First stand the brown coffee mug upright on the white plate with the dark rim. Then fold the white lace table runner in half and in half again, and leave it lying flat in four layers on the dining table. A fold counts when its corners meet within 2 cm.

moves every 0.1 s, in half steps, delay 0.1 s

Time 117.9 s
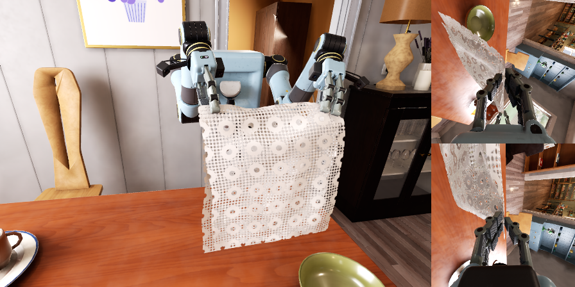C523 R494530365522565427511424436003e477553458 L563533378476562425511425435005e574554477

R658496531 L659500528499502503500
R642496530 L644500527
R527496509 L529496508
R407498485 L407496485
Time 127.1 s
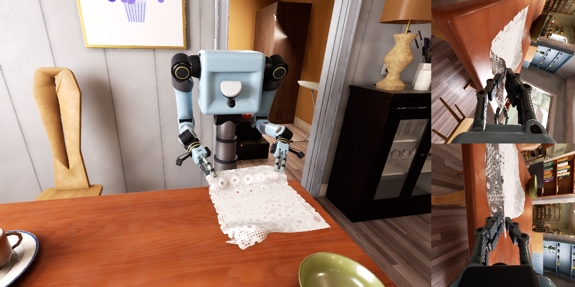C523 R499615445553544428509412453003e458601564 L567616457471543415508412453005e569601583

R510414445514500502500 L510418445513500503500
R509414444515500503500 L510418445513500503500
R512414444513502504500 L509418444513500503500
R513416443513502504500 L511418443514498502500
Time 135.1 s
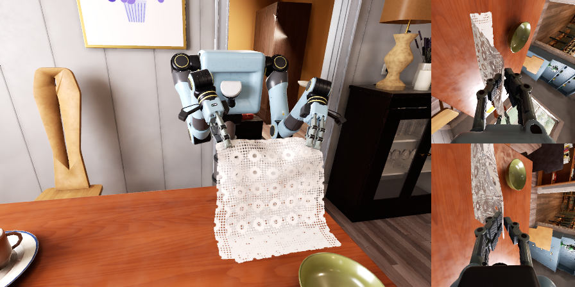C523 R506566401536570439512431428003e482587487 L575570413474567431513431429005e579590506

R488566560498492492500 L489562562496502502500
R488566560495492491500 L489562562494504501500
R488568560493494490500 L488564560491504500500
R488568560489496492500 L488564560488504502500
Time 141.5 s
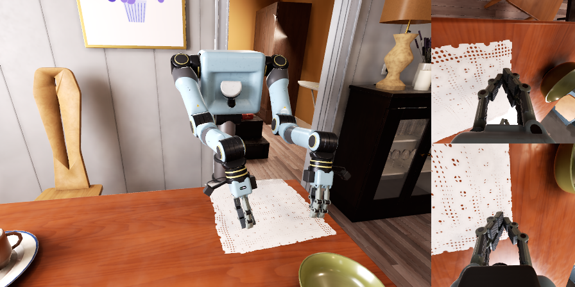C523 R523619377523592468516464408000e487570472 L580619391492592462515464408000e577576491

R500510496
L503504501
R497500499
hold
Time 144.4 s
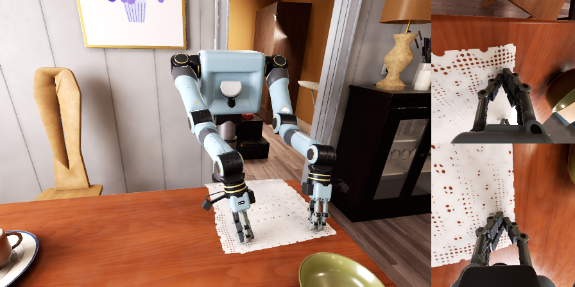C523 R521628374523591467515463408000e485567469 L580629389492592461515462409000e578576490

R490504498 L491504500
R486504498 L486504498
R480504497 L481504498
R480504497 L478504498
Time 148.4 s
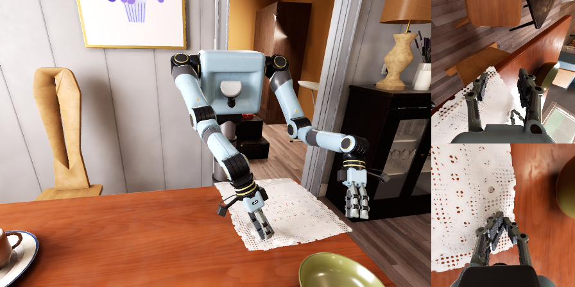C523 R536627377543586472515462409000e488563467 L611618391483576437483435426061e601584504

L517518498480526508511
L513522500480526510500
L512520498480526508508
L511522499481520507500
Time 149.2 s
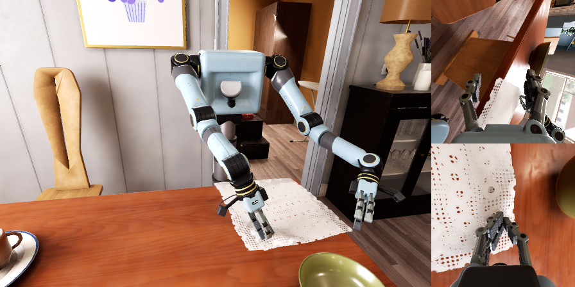C523 R536627377543586472515462409000e488563467 L616627390456556430470417453083e611578502

hold
L500500500
hold
L496500502
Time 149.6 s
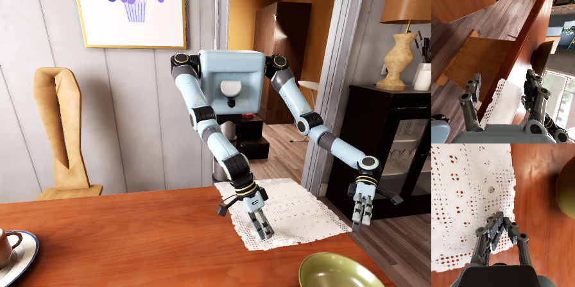C523 R536627377543586472515462409000e488563467 L615628390456556430470417453083e610578502

L486498498
L471498497500500500496
L460498496
L456500498500500500482
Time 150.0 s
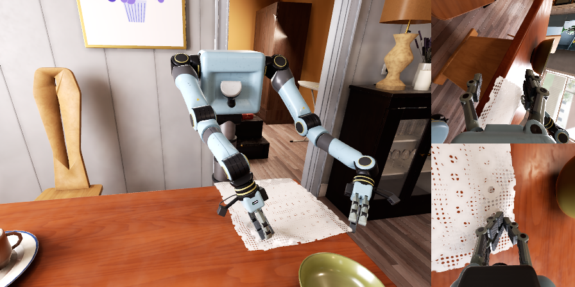C523 R536627377543586472515462409000e488563467 L612628390456556430470417453080e609580502

L468496503
L484494508500500500472
L497494511
L501494511498500501474
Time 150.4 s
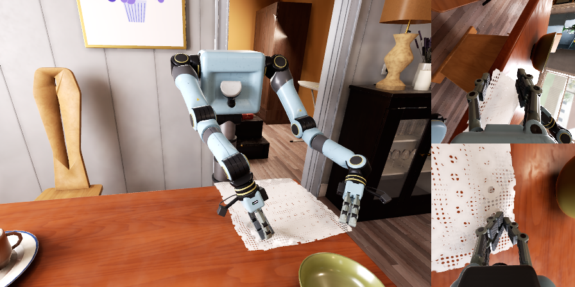C523 R536627377543586472515462409000e488563467 L606627391456556430470417452048e605584505

L504498512
L504502512500500500471
L502504508
L505508509500500500481
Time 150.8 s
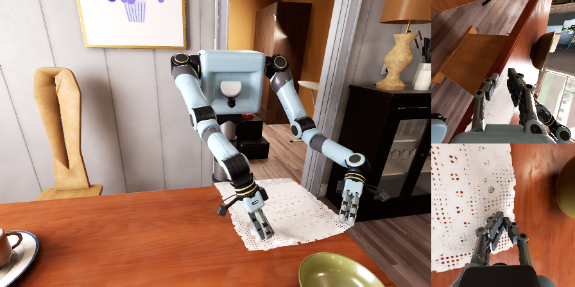C523 R536627377543586472515462409000e488563467 L606627393456556430470417453019e606586508

L505508506
L505508506
L502504504
hold
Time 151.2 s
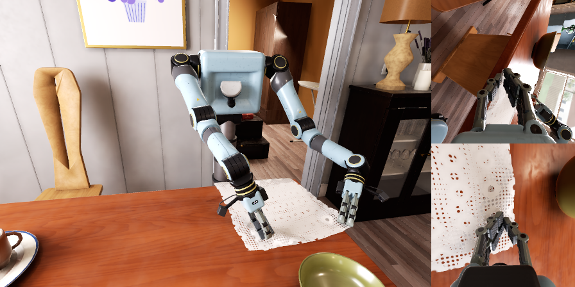C523 R536627377543586472515462409000e488563467 L607629394456555429470417453003e606586509

hold
hold
L501494502
L501484502
L497474499
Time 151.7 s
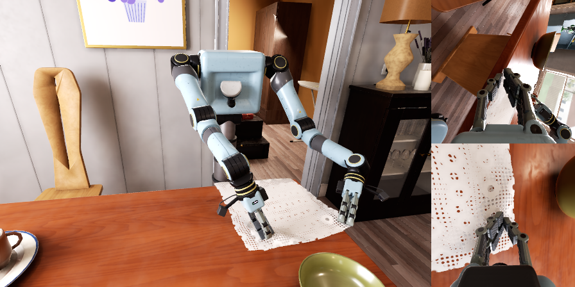C523 R536627377543586472515462409000e488563467 L607628394456556429470417453002e607586509

L492470497
L490472498
L490478498
L493488499
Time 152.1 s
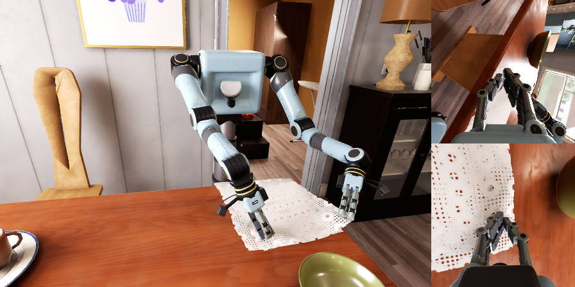C523 R536627377543586472515462409000e488563467 L606622394456556430470417453002e607587510

hold
hold
hold
L492506497
L484512495
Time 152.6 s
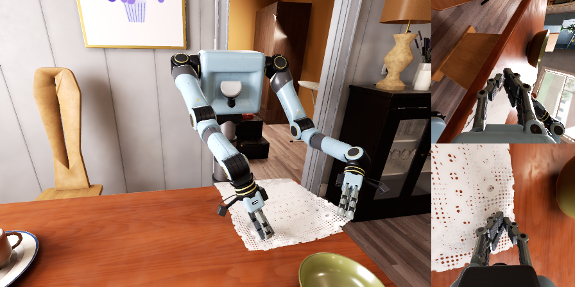C523 R536627377543586472515462409000e488563467 L605621394456556430470417453002e606587510

L474514493
L469514493
L472514494
L478514496
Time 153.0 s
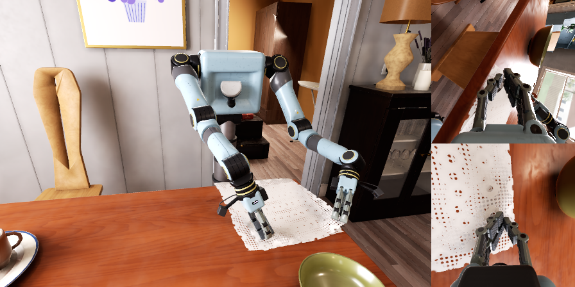C523 R536627377543586472515462409000e488563467 L599624392456556430470417453002e603588509

L486512498
L493514499
L500512500
L500510500
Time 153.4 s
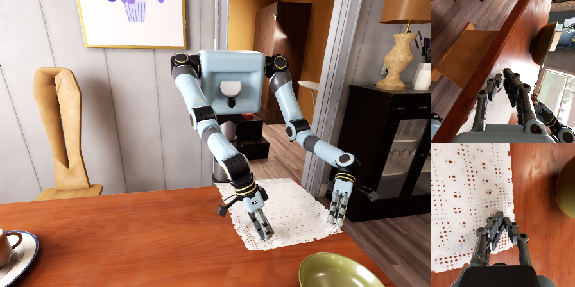C523 R536627377543586472515462409000e488563467 L597627392456556430470417453002e601588509

hold
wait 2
L500506500
L500510500
R498504501
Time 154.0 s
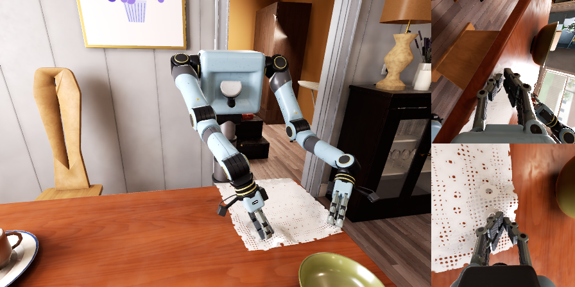C523 R536627377543586472515462409000e488563467 L597628392456555429470417453002e601588509

R494504501
R488504499
R483504498
R479504495
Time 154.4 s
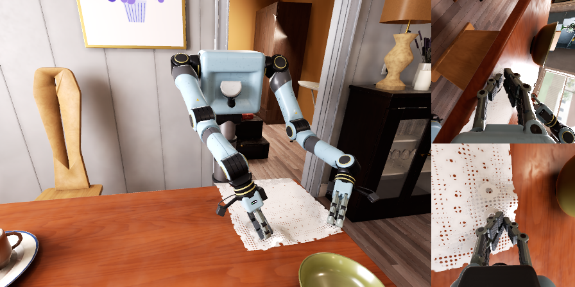C523 R535627377543586472515462409000e487564468 L597628392456555429470417454002e601588508

R478504496
R479504495
R482504496
R487506497
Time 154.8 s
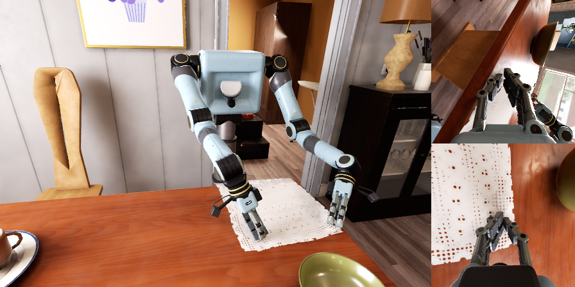C523 R532627376543586472515462409000e485566468 L597628392456555429470417454002e601588508

hold
hold
hold
R491504500
R486506498
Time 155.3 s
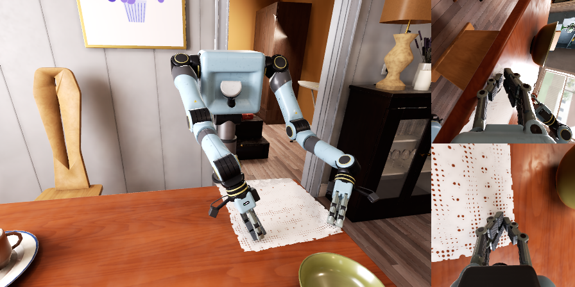C523 R530627376543586472515462409000e484566468 L597628392456555429470417454002e601588508

R480506497
R476506497
R471506497
R474506498
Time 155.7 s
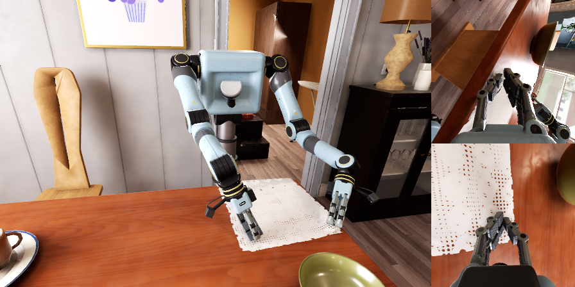C523 R527627376543586472515462409000e483567468 L597628392455555429470416454002e600588508

R481506498
R486506498
hold
hold
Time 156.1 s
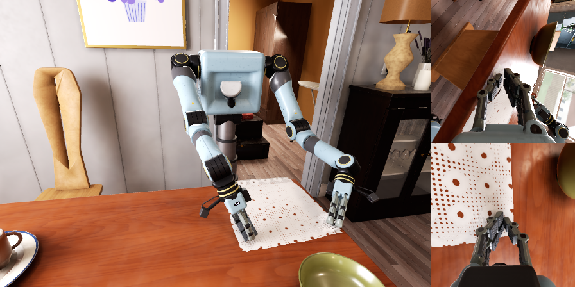C523 R524627375543586472515462409000e481569468 L597628392456555429471416454002e600588508

R496506500
hold
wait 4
L501504502504500498514
L499498498504500498518
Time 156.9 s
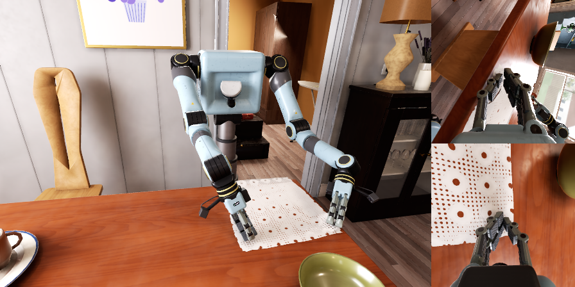C523 R523627375543586472515462409000e481569468 L597628392456555429471416454003e600588508

L498494496
L498492496502500499507
R496506500 L498494496
R493506499
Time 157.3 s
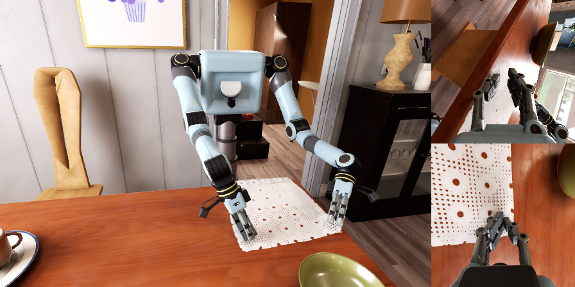C523 R523627375543586472515462409000e480569468 L596626391456556430470417452021e600588508

R490506498
R488506499 L502498499
L504490500
L510484502500500500504
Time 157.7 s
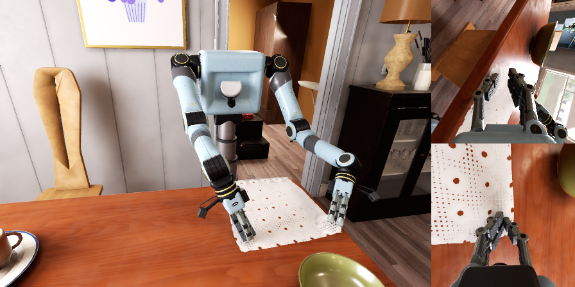C523 R522627375543586472515462409000e480569468 L596626391456556430470417452022e600587507

L526484507
L544488515500500500507
L558488522
L561484527500500500504
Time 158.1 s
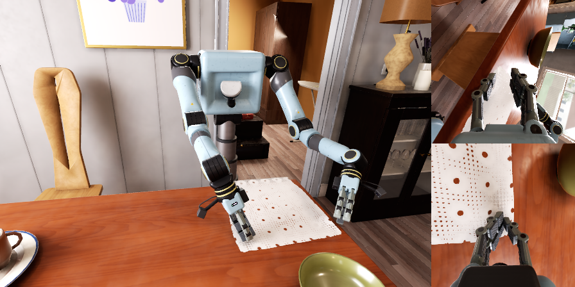C523 R522627375543586472515462409000e480569468 L602623392456556430470417452031e604587509

L554476526
L541474522
L520480512
L507492505
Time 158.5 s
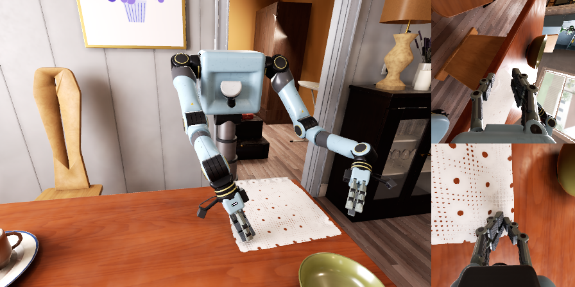C523 R522627375543586472515462409000e480569468 L613619398456556430470417452035e612586513

hold
hold
hold
hold
R495492503 L497498508499496503504
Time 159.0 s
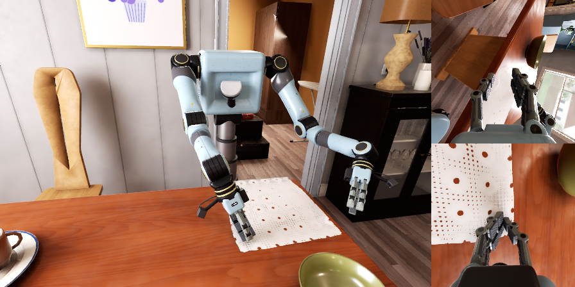C523 R522627375543586472515462409000e480569468 L614618398456556430470417452035e613586514

R492476506500500500514 L497496520500490504500
R482456518495500498506 L492490538501484506500
R471450535492500497507 L491484552500476509500
R455462557486500494500 L489484562502472512500
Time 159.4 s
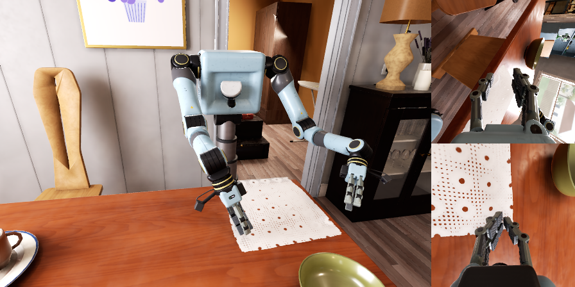C523 R520622377543585471515461409002e479574471 L613617402459555427476417450039e613590520

R446476571478500493507 L487484565503470514505
R440484580477500494500 L487482565502470512500
R439484581477498494504 L488482567502472512504
R438484580478498491500 L486486568502474512500
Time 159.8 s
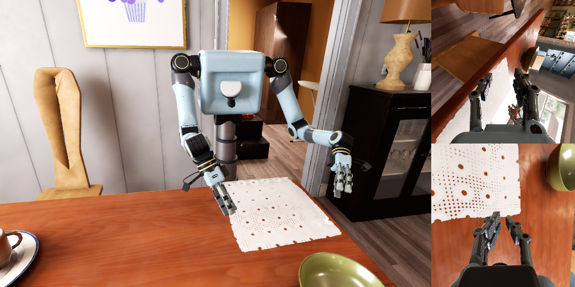C523 R509615393546578458514447417013e472592490 L610613417472553420496416445046e613596538

R437486578476500492505 L486490573500476509507
R440486580477500494500 L481498580496482505500
R444488583477498494516 L479504585493490499509
R448494586475500495500 L478508588491494496500
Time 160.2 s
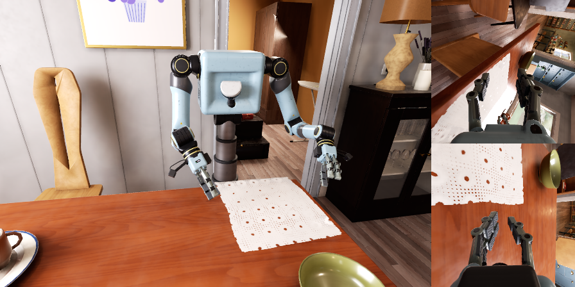C523 R496612410549568446512433427023e458602512 L607611433482551416509416447057e613598557

R454502589475502495526 L477510591493496495509
R460506593476502497500 L475510592493494495500
R464506595474502498526 L477510591491494496508
R463508594474504498500 L475514587491494496500
